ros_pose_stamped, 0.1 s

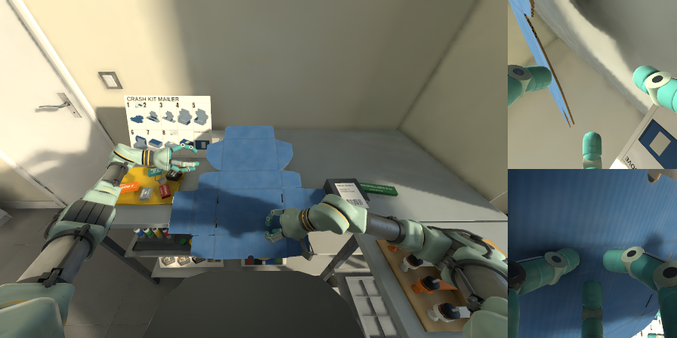R 401 -58 866, 25 58 -78, 2 80 60, 23, tips 0 -21 147, 17 9 147, -16 9 147. L 672 258 944, 32 -88 -36, -1 37 -93, 74, tips 0 45 147, 39 -22 146, -39 -23 146. Base. Head 0 42. Camera 109 1 1408, 74 0 -67, 0 -100 0
right_pose: {position: {x: 0.4008, y: -0.0575, z: 0.8661}, orientation: {x: 0.048, y: 0.942, z: 0.313, w: 0.116}}
right_gripper: {position: 0.0233}
right_thumb: {thumb_x: 0.0000, thumb_y: -0.0212, thumb_z: 0.1472}
right_index: {index_x: 0.0166, index_y: 0.0091, index_z: 0.1467}
right_middle: {middle_x: -0.0162, middle_y: 0.0093, middle_z: 0.1465}
left_pose: {position: {x: 0.6723, y: 0.2576, z: 0.9436}, orientation: {x: -0.096, y: 0.818, z: -0.552, w: 0.131}}
left_gripper: {position: 0.0737}
left_thumb: {thumb_x: 0.0000, thumb_y: 0.0450, thumb_z: 0.1467}
left_index: {index_x: 0.0387, index_y: -0.0223, index_z: 0.1464}
left_middle: {middle_x: -0.0388, middle_y: -0.0226, middle_z: 0.1463}
base: {forward: 0.0000, left: 0.0000, turn_left: 0.000}
head: {pan: -0.001, tilt: 0.733}

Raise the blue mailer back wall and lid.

right_pose: {position: {x: 0.4017, y: -0.0585, z: 0.8646}, orientation: {x: 0.050, y: 0.942, z: 0.312, w: 0.115}}
right_gripper: {position: 0.0271}
right_thumb: {thumb_x: 0.0000, thumb_y: -0.0252, thumb_z: 0.1492}
right_index: {index_x: 0.0169, index_y: 0.0094, index_z: 0.1468}
right_middle: {middle_x: -0.0170, middle_y: 0.0094, middle_z: 0.1466}
left_pose: {position: {x: 0.6643, y: 0.2532, z: 0.9582}, orientation: {x: -0.077, y: 0.809, z: -0.563, w: 0.152}}
left_gripper: {position: 0.0742}
left_thumb: {thumb_x: 0.0000, thumb_y: 0.0452, thumb_z: 0.1468}
left_index: {index_x: 0.0385, index_y: -0.0223, index_z: 0.1465}
left_middle: {middle_x: -0.0384, middle_y: -0.0222, middle_z: 0.1464}
